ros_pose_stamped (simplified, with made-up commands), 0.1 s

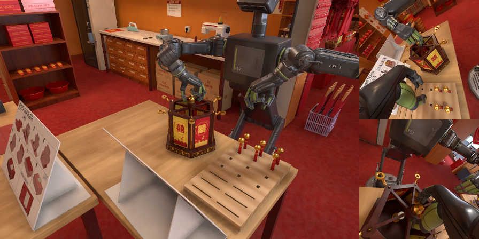R 471 -52 207, 0 0 -100, -82 57 0, 45, tips 15 17 124, 24 77 126, 6 77 125, -10 41 66, -21 39 60. L 400 217 237, 0 1 -100, -49 87 1, 24, tips 15 -27 124, 24 -67 125, 6 -66 126, -10 -40 66, -22 -39 60. Base. Camera 1169 531 626, -63 -59 -50, -68 73 0
right_pose: {position: {x: 0.4712, y: -0.0524, z: 0.2073}, orientation: {x: 0.461, y: -0.887, z: 0.002, w: 0.001}}
right_gripper: {position: 0.0448}
right_thumb: {thumb_x: 0.0151, thumb_y: 0.0171, thumb_z: 0.1243}
right_index: {index_x: 0.0241, index_y: 0.0771, index_z: 0.1255}
right_middle: {middle_x: 0.0059, middle_y: 0.0768, middle_z: 0.1249}
right_ring: {ring_x: -0.0101, ring_y: 0.0407, ring_z: 0.0658}
right_little: {little_x: -0.0215, little_y: 0.0391, little_z: 0.0598}
left_pose: {position: {x: 0.3995, y: 0.2174, z: 0.2373}, orientation: {x: -0.255, y: 0.967, z: 0.006, w: 0.001}}
left_gripper: {position: 0.0240}
left_thumb: {thumb_x: 0.0149, thumb_y: -0.0274, thumb_z: 0.1242}
left_index: {index_x: 0.0238, index_y: -0.0666, index_z: 0.1251}
left_middle: {middle_x: 0.0062, middle_y: -0.0662, middle_z: 0.1257}
left_ring: {ring_x: -0.0097, ring_y: -0.0403, ring_z: 0.0657}
left_little: {little_x: -0.0216, little_y: -0.0393, little_z: 0.0596}
base: {forward: 0.0000, left: 0.0000, turn_left: 0.000}

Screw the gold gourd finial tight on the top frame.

right_pose: {position: {x: 0.4715, y: -0.0519, z: 0.2073}, orientation: {x: 0.462, y: -0.887, z: 0.003, w: 0.002}}
right_gripper: {position: 0.0297}
right_thumb: {thumb_x: 0.0151, thumb_y: 0.0266, thumb_z: 0.1243}
right_index: {index_x: 0.0241, index_y: 0.0671, index_z: 0.1255}
right_middle: {middle_x: 0.0059, middle_y: 0.0678, middle_z: 0.1249}
right_little: {little_x: -0.0210, little_y: 0.0393, little_z: 0.0595}
left_pose: {position: {x: 0.3996, y: 0.2178, z: 0.2371}, orientation: {x: -0.255, y: 0.967, z: 0.007, w: 0.001}}
left_gripper: {position: 0.0243}
left_thumb: {thumb_x: 0.0150, thumb_y: -0.0272, thumb_z: 0.1236}
left_index: {index_x: 0.0238, index_y: -0.0667, index_z: 0.1251}
left_ring: {ring_x: -0.0097, ring_y: -0.0403, ring_z: 0.0650}
left_little: {little_x: -0.0215, little_y: -0.0393, little_z: 0.0597}
base: {forward: 0.0001, left: -0.0001, turn_left: 0.000}
